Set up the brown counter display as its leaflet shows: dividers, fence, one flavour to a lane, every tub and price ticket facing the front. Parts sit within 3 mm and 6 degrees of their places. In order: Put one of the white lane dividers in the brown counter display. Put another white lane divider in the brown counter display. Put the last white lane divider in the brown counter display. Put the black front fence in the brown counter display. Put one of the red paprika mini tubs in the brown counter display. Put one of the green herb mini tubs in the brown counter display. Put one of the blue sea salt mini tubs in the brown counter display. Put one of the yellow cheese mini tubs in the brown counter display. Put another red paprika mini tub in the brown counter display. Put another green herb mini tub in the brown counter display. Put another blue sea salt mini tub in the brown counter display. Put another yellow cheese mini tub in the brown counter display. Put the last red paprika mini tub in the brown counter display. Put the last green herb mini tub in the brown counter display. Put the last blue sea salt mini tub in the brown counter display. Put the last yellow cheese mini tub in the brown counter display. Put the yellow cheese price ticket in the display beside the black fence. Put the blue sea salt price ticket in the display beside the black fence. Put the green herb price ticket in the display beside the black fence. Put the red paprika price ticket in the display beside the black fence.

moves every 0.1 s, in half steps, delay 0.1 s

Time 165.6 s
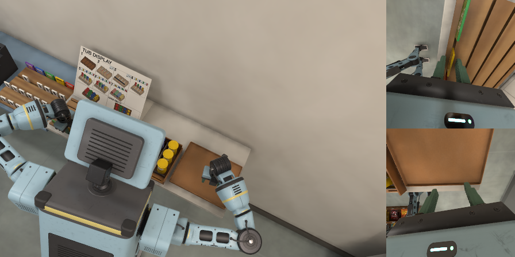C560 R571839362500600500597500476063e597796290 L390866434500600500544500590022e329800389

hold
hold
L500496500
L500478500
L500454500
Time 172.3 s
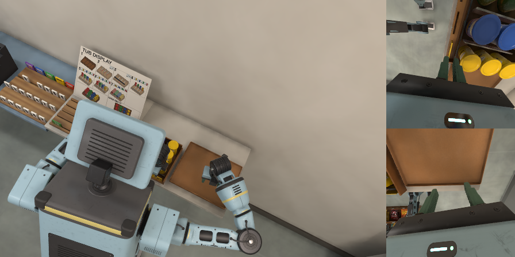C560 R571839362500600500597500476063e597796290 L506842376500600500544500590018e437790408

L413484548
L397488556
L391492556
L389496557
L391500556
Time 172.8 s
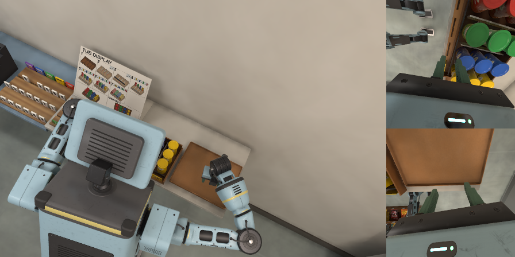C560 R571839362500600500597500476063e597796290 L483837387501600500544500590024e413789418

L392502558e377502508
L390502559
L389506557
L391512556
L393522558
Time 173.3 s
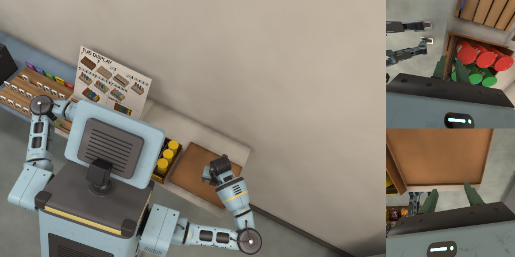C560 R571839362500600500597500476063e597796290 L454838402501600500544500590024e379791419

L397532554
L405548549501500502500e401524459
L427560538e426524464
L452562525
L475554512
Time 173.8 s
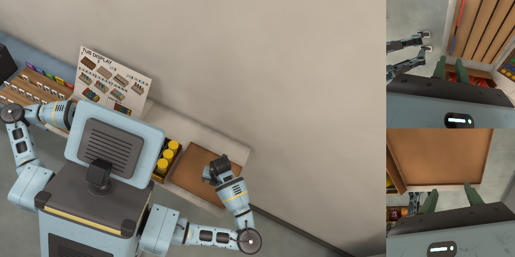C560 R571839362500600500597500476063e597796290 L428848415500600500544500590024e352797410

L491536505
L498516501
L500504500
hold
hold
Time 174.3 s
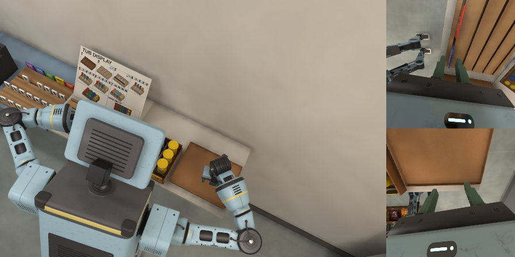C560 R571839362500600500597500476063e597796290 L425856417500600500544500590024e349801408

hold
L504510500
L508524499
L506540500
L503546501
L500534500
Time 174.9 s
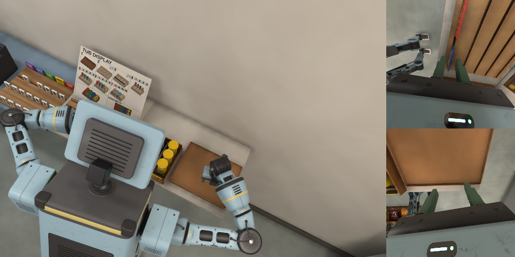C560 R571839362500600500597500476063e597796290 L426864417500600500544500590024e350805408

L499516498502500499476
L500504500
L500502500500500500500
hold
L500496500
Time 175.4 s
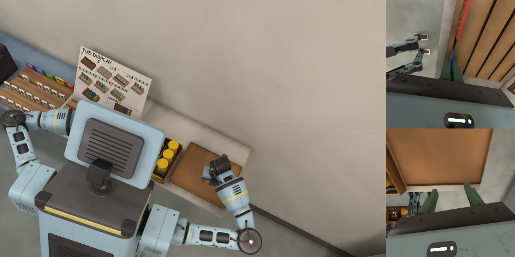C560 R571839362500600500597500476063e597796290 L426866417500600500544500590003e350806408

L500480500
L502460499
L507446497e507470506
L520442490502500499500
L546448476504500500500
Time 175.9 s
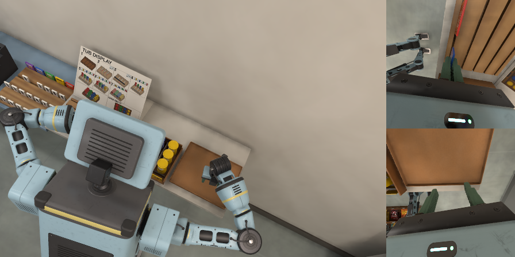C560 R571839362500600500597500476063e597796290 L428855416500600501544499590003e352800409

L572460460504500500500
L594474449506500500500
L605486443508500499500e618486541
L607494442508500499500
L605498443508500499500
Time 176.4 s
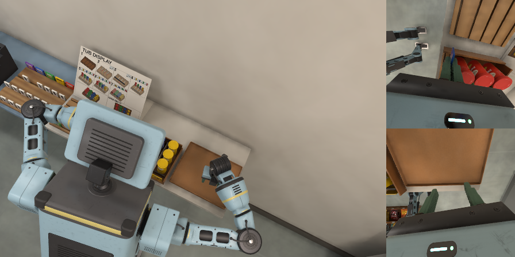C560 R571839362500600500597500476063e597796290 L452849403500600507544494590003e378797419

L607502442510502498500
L607506442510502498500
L604510441507500497500
L600518443507500497500e624500477
L583528454508500499500
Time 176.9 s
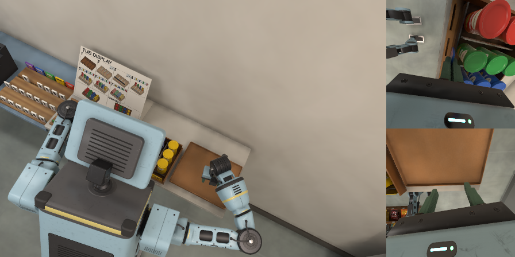C560 R571839362500600500597500476063e597796290 L478851390500599515544487589003e408797420

L564536465
R500500500 L537540479
L516536492501500497500
L504522499
hold
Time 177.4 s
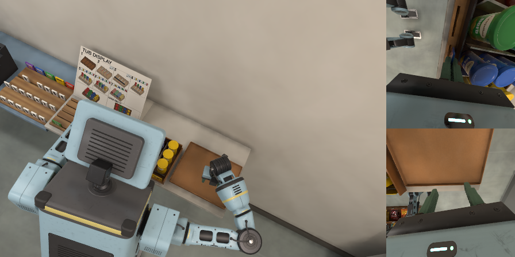C560 R571839362500600500597500476063e597796290 L490860383501598518544483588003e425801415

hold
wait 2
L498506501
L497510499
L497512499
L499512498500502500500
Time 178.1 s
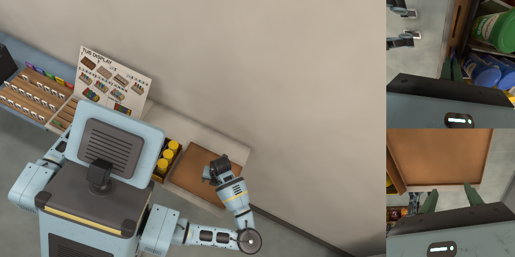C560 R571839362500600500597500476063e597796290 L489861383501598518544483588003e425802415

L499508496
L498504494500504500500
L502504495498502501500
L505502496494500502500
L504504499487498501500
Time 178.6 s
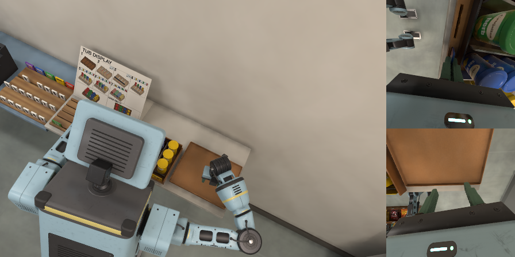C560 R571839362500600500597500476063e597796290 L489863382501598518545483587003e425803415

L503506501480498499500
L501508504477498500500
L501508504479498501500
L501508504488500502500
L499508503494500502500
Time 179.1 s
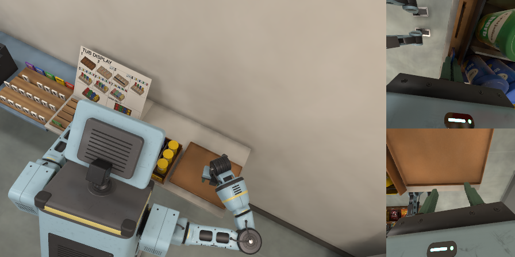C560 R571839362500600500597500476063e597796290 L490865383500600501544499590003e421808416

L499506503
L499504503
L501502502
hold
hold
L501502502500500500515
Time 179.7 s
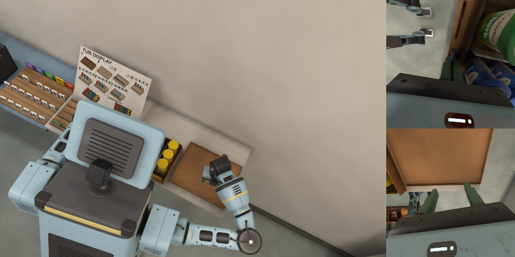C560 R571839362500600500597500476063e597796290 L490866383499600499544501590003e421808416

L501502502500500500507
hold
hold
L500488500
L500466500
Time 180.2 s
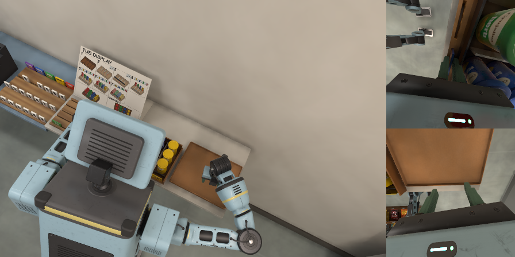C560 R571839362500600500597500476063e597796290 L490865383499600499544501590010e421808416

L500434500
L500406500
L500400500
L500418500
L486448508500500500514
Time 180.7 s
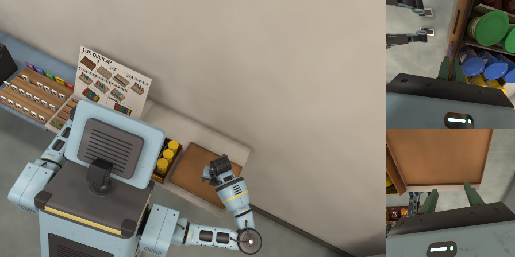C560 R571839362500600500597500476063e597796290 L490844384499600499544501590010e421796416

L461474521
L431488539
L402494552
L386496560
L382496562
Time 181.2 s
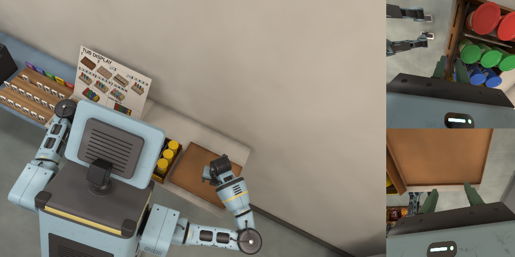C560 R571839362500600500597500476063e597796290 L473840392500600500544500590024e406795420

L382498562e361500495
L384498561e365498483
L384498561
L384500561
L382500562
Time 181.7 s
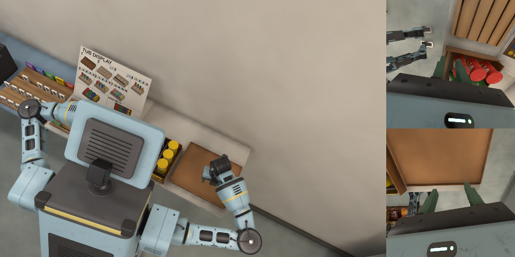C560 R571839362500600500597500476063e597796290 L438839410500600499544500590024e363797415

L384502561
L382502562
L384504561e409498436
L384508561e419494434
L385512563
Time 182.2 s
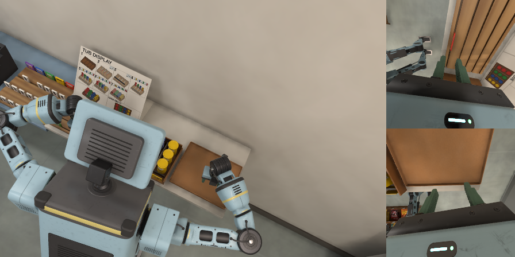C560 R571839362500600500597500476063e597796290 L410840424500600499544501590024e341798402

L384518561
L386524560
L393538556
L405550549
L430556535
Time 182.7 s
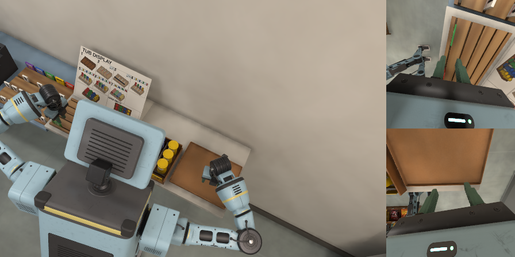C560 R571839362500600500597500476063e597796290 L380847440500600499544501590024e327799387

L461552521
L486536509
L497518503
hold
hold
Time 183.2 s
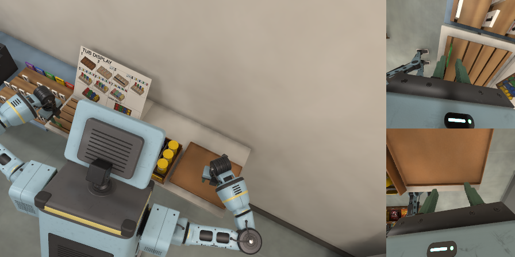C560 R571839362500600500597500476063e597796290 L372856444500600500544501590024e325801384

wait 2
L499510496502500499500
L495524493
L496540495
L499546498
L501536502
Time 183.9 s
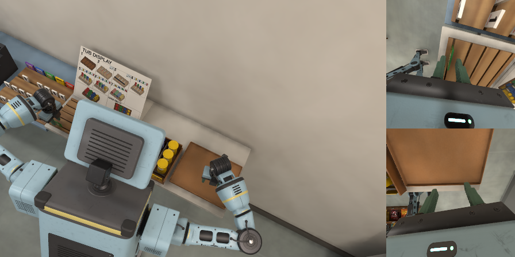C560 R571839362500600500597500476063e597796290 L372862443500600500544500590024e324802383

L501516502500500500476
L500504500
hold
hold
L500496500
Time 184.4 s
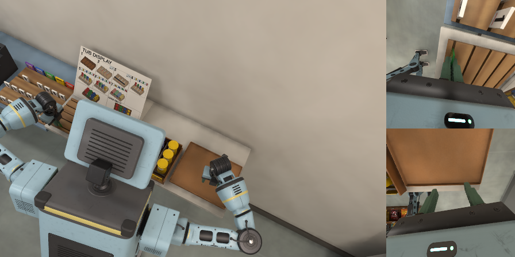C560 R571839362500600500597500476063e597796290 L372866443500600500544500590003e324803383

L500476500
L502454499
L514440492
L530438484502500499500
L563444470504500499500e507484512
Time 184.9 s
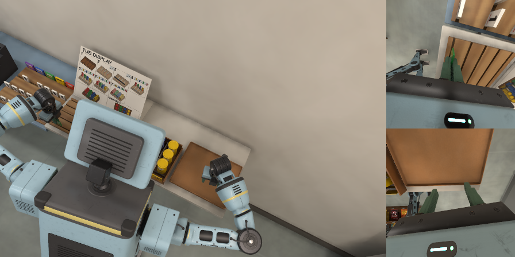C560 R571839362500600500597500476063e597796290 L373856442500600501544499590003e324801383

L593456452504500499500
L611468443504500500500
L615478441504500500500
L616486439504500500500
L618492438506502498500
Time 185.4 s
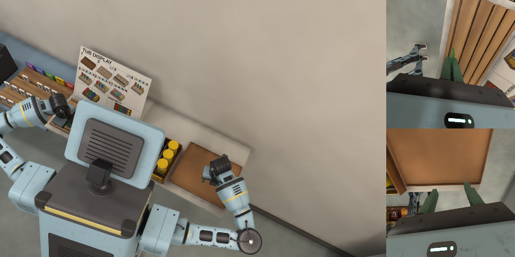C560 R571839362500600500597500476063e597796290 L400846429500600506544495590003e333800395

L618496438506502498500e575500568
L618500438506500498500e591498570
L618500438506500498500e605500569
L618502438506500498500e621504565
L618506438506500500500e633504558
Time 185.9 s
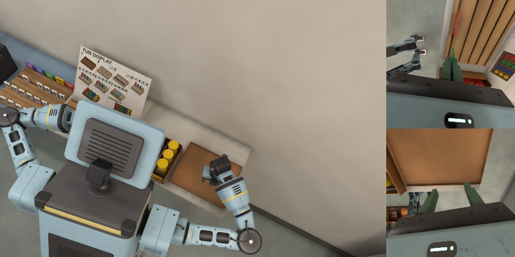C560 R571839362500600500597500476063e597796290 L428846414501599511545490589003e352800410

L616510439e641504545
L618516438504500499500e649506531
L614524440506500498500
L599534445506500498500
L584542455506500498500
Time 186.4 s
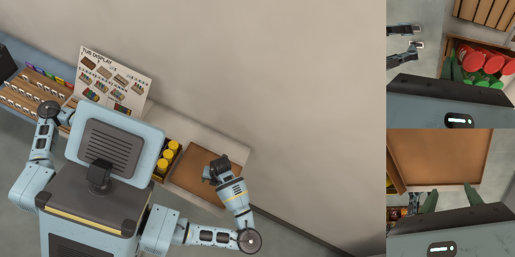C560 R571839362500600500597500476063e597796290 L462850397500599516545485588003e397803421

L551548472
L523544487
L506526498
L501510502
hold
